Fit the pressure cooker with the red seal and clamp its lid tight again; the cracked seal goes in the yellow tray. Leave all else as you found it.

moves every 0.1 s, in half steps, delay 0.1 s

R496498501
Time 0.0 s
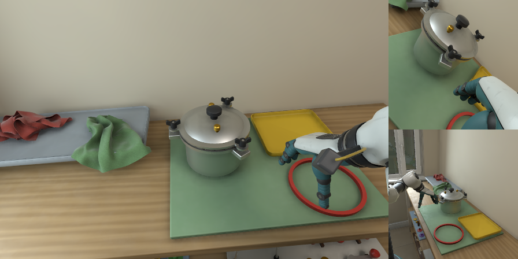C538 R547596325500600500468500595096t515488623i521606624m504606625r487607622l472604602e625541260

R496494501e500500498
R496482501e500480500
R496464499e501448504
R496448499e503430503
R496438499e502436498
R496440499e501444496
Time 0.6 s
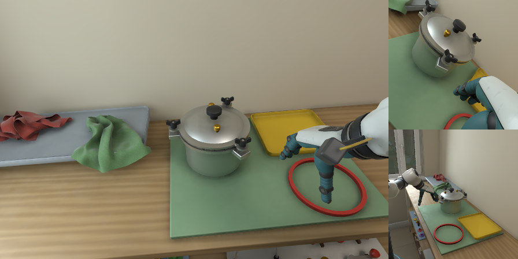C538 R547589325500600500468500595096t515488623i521606624m504606625r487607622l472604602e625530261

R498446500e502442500
R496452499e501426504
R496452501e501426506
R496454501e499432504
R496454501e500440502
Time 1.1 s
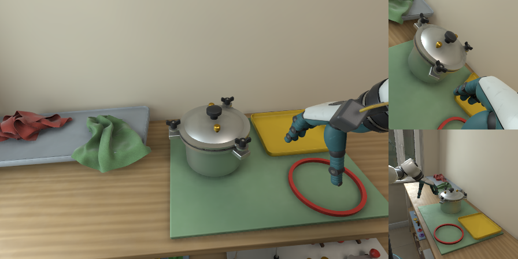C538 R547576325500600500468500595096t515488623i521606624m504606625r487607622l472604602e625513263

R496456501e500440502
R496456501e500444502
R498462500e500446502
R496470499e499444506
Re499464504
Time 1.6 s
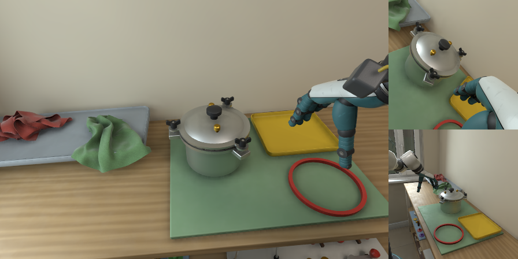C538 R547567325500600500468500595096t515488623i521606624m504606625r487607622l472604602e624498264

hold
hold
hold
hold
hold
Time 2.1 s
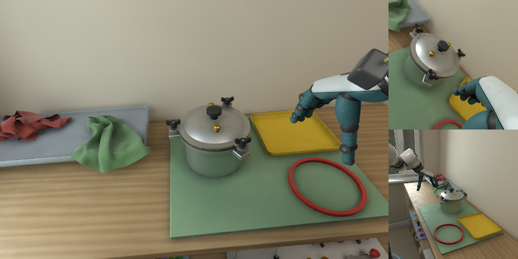C538 R547567325500600500468500595096t515488623i521606624m504606625r487607622l472604602e624496265

B499498504
B498493514
B495487528
B493480542
B492475553
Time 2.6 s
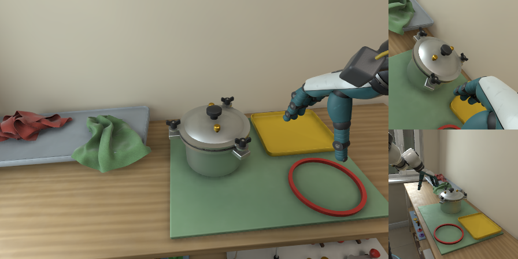C538 R543566328500600500459500591096t515488623i521606624m504606625r487607622l472604602e625497272

B491469564
B490466571
B489463578
B489462579
B488461581
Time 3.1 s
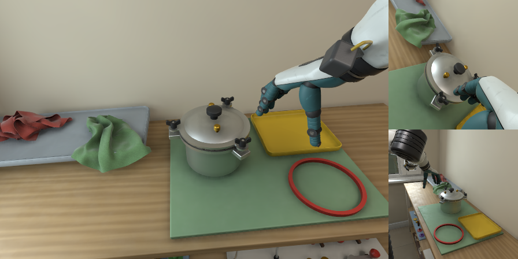C538 R533566335500600500439500580096t515488623i521606624m504606625r487607622l472604602e625496303

B489463578
B489465574
B490468566
B491472558
B493478546
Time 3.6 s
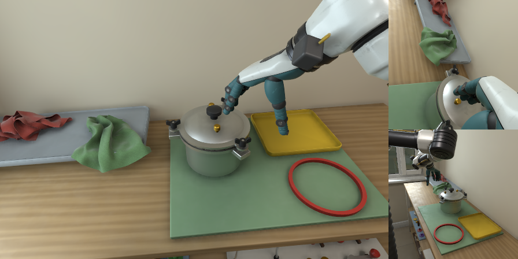C538 R519566340500600500420500561096t515488623i521606624m504606625r487607622l472604602e617496331

B495485533
B497491520
hold
hold
hold
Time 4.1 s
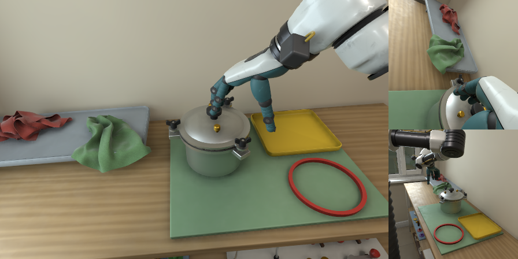C538 R516566340500600500417500556096t515488623i521606624m504606625r487607622l472604602e613495338

hold
hold
hold
Ri499500500m500496500
Ri497500500m500476497r500484501l500495502
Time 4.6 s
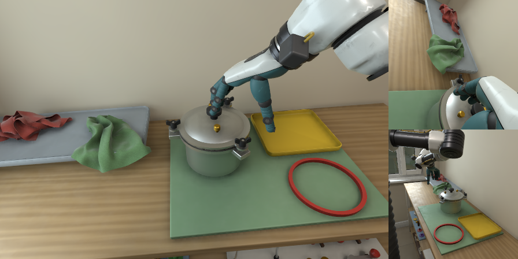C538 R516566340500600500418500557096t515488623i521606624m504605625r487607622l472604602e613496338

Ri496500500m501449480r500456492l502471507
Ri495500500m502445456r502438465l506442491
Rm502466456r503452448l507442463
Rm501488473r502478457l505467455
Rl501493467
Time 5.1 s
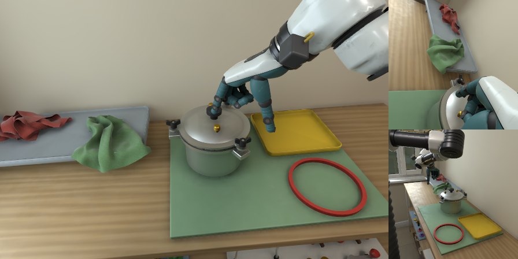C538 R516566340500600500418500557072t515488623i515605624m506545579r490540574l479538574e613496338

R497498497m500499495r500500495l500500489
Rr500500498l501500498
Rr500500498l501500498
hold
Rl500500498
Rr500501499l500500499
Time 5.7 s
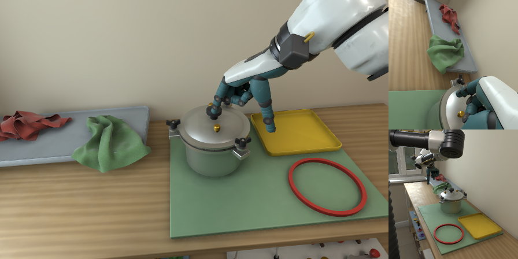C538 R516566340500600500418500557072t515488623i515605624m506544574r490540566l479539560e613496338

hold
Rr500501499
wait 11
R496498499
R496496509502500500500
R495492530508502502500
R495488556512506503500
R498482582518508504500
R503476605522512503500
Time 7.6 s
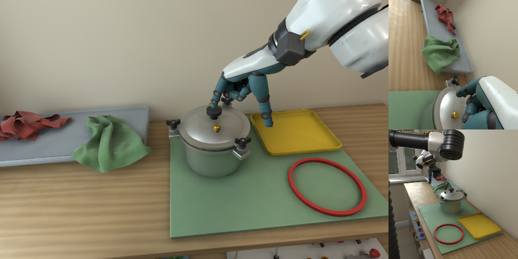C538 R516565349498600506419495559072t515488623i515605624m506544574r490540566l479539560e615500337

R509474625524514501500
R519474635524516501500
R526476641525518499500
R534482641521520499500e495594478
R541490638517518496500e479586483
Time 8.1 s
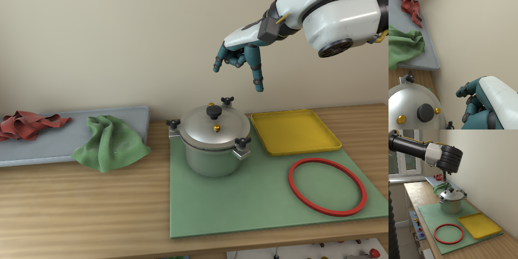C538 R520560378499597523426484566072t515488623i515605624m506544574r490540566l479539560e617514333

R542506624512518494500e466610478
R538518611506516493500
R530532593500512492500
R516542573495506493500
R502550554492502492500
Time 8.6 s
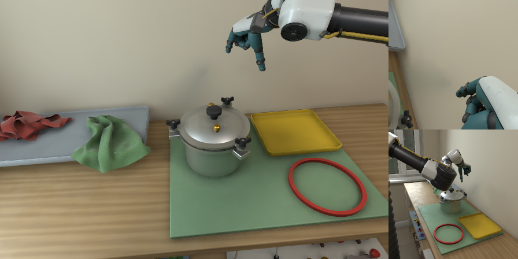C538 R529563406507596527434485574072t515488623i515605624m506544574r490540566l479539560e605537329

R488556536489498493500
R475556521487494493500
R465550511487490495500
R461542501489488495500
R462534496490488498500
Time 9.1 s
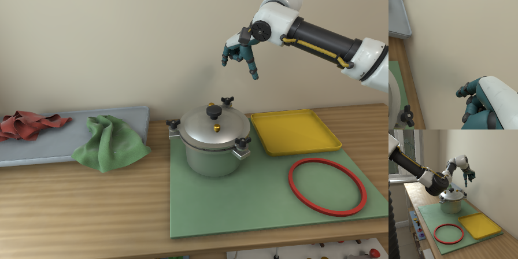C538 R525576413511598517430495572072t515488623i515605624m506544574r490540566l479539560e586548328

R467524493492490498500
R475514492494492499500
R487506495
hold
hold
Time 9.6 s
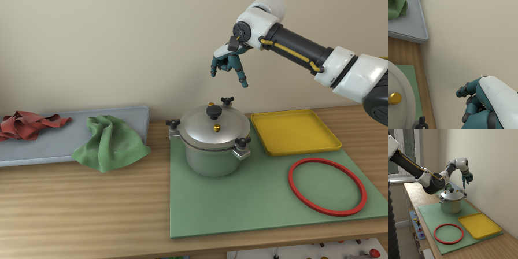C538 R519581412512599513426500567072t515488623i515605624m506544574r490540566l479539560e578550327

hold
hold
R499496496
R499492494
hold
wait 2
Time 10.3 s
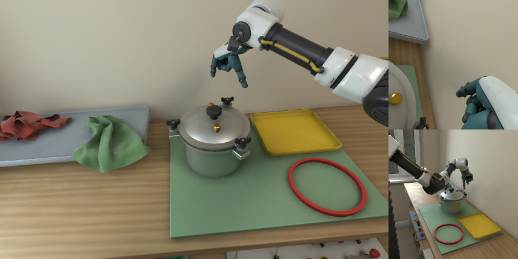C538 R519581411512599513426500567072t515488623i515605624m506544574r490540566l479539560e579550327

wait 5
R499510496t500503501i500494501
R499526496t500512502i500483502
R499536496t500511501i500483501
R500530498t500512500i500487500
R500518498t500509500i500489500
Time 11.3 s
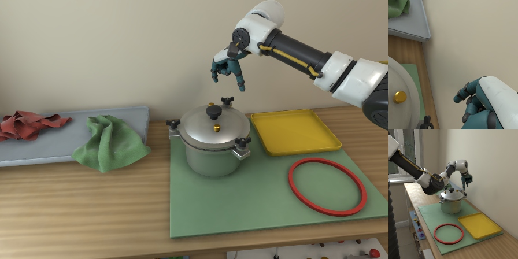C538 R519586411512599512426500567052t515499625i515589625m506544574r490540566l479539560e578552326

Rt500511500i500487500
Rt500513500i500488500
Ri500488500
Rt500510500i500488500
Rt500509500i500495500
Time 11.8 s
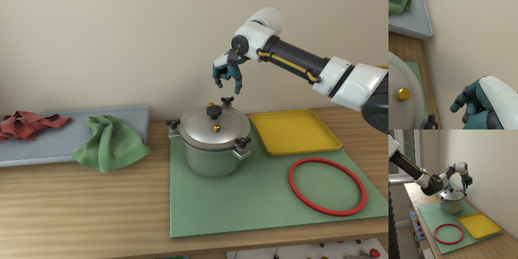C538 R519588411512599513426500567027t515515625i515571625m506544574r490540566l479539560e578552325

Rt500510500i500495500
Rt500510500
Rt500506499i501490498r500500499l500500499
Rt500502500i500499500r500500499l500500499
R498508498t500507498i500494498
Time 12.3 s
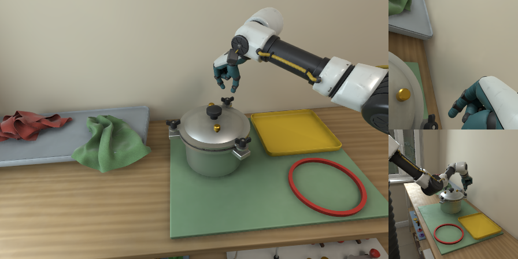C538 R519588411512599513426500567009t515528624i516561625m506544574r490540566l479539559e578552325

R499524496t500499500i499504501r500500501
R499536494t500501500r500500501l500500501
R501534494
R501530496
R501526496502498500500
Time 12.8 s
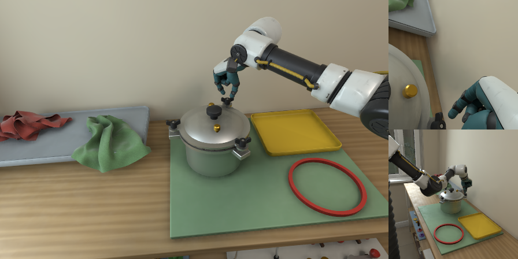C538 R519595411512599513426500567009t515529624i515564625m506544574r490540566l478539560e577554323

R501518496502488500500
R501508496502472500500
R502500498500462500500
R503498497500456500500
R501498496500456500500
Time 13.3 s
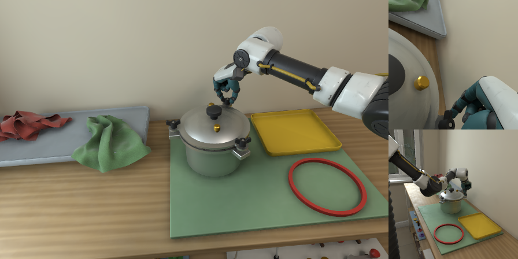C538 R519598411509598515415500553009t515529624i515564625m506544574r490540566l478539560e579552325

R501496496500456500500
R501496496500456500500t499500500
R499496496500456500500t498500500
R499498494500456500500t496500500
R499498494500456502500t494501500i501497499
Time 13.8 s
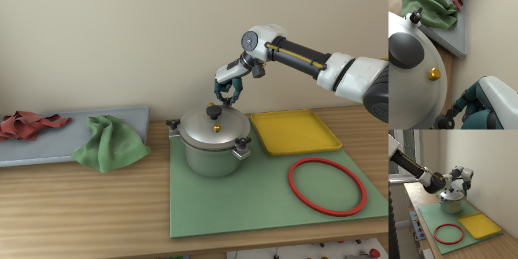C538 R519598411504598518402500521011t520529624i515567626m506544574r490540566l478539560e578547329

R502496492500454502500t492501500
R502496492498454500500t491501500i501496499
R501496494500456500500t490501500
R501496496500458500500i501496499
R501496496500470500500t491502499i501496499
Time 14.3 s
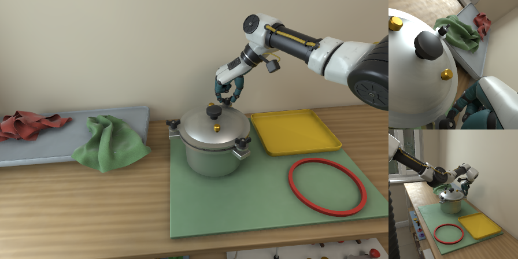C538 R519598410497598517401500483010t514529625i515564625m506544574r490540566l478539560e570540335

R498496498500484500500i500498500
Rt497501499i499501500
R501494496t499501499
Rt500501499
Rt501501500
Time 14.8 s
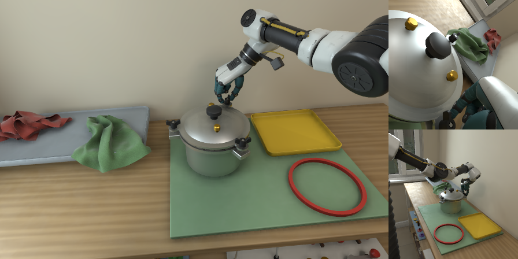C538 R519599411496598517403500476009t510529624i515563625m506544574r490540566l478539560e567538336

R501494496500504500500t502501500
R501494496498518502500t503501500
R501494496496532501500t503501500
R501496494495540503500t503501500
R501496496495542503500
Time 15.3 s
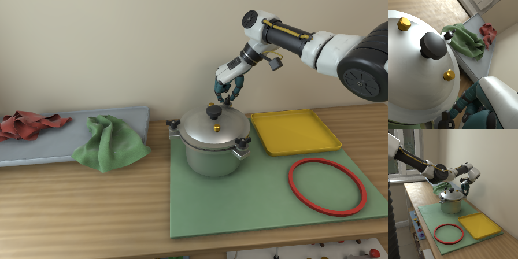C538 R519598411497599515401499489009t513529624i515563625m506544574r490540566l478539560e572542334

R503496497495544503500t502501500
R502494498493542503500t501500500
R500494498493542503500
R500496498495542503500
R498496498495544503500
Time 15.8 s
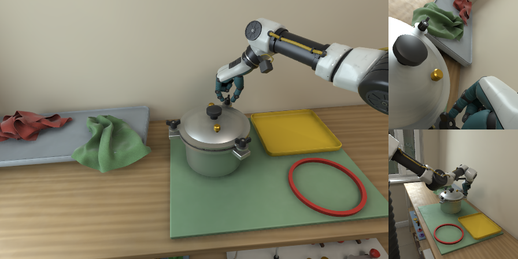C538 R520598411500599511403497523009t515530624i515563625m506544574r490540566l478539560e579547330

R500496498495542503500
R498494498493542503500
R500494498496542501500
R500496498494544501500
R500496498496542501500
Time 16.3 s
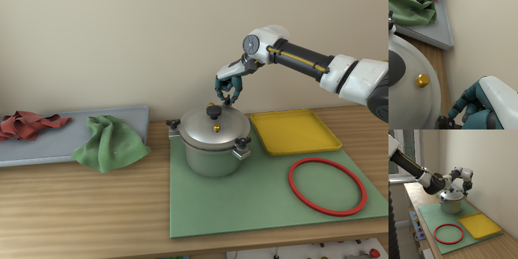C538 R520598411501600506416497555009t515530624i515563625m506544574r490540566l478539560e580551326

R500496498493542503500
R502496498495542503500
R502496500495544503500
R501496496496538501500t500490500i500510500
R504492491496524499500t500484500i500517500
